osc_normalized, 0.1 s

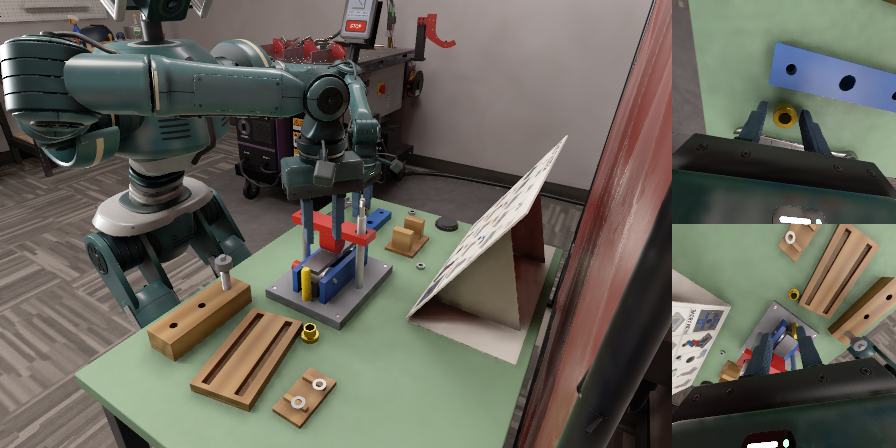R 511 -110 195, 0 1 -100, -65 -76 -1, 33. L 355 300 18, 0 0 -100, 0 -100 0, 45. Base. Camera 827 -572 522, -47 74 -49, 84 54 1

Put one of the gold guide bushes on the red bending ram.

[-0.003, -0.024, -0.042, 0.000, 0.000, 0.100, 0.36, 0.000, 0.000, 0.000, 0.000, 0.000, 0.000, 0.19, 0.000, 0.000, 0.000]
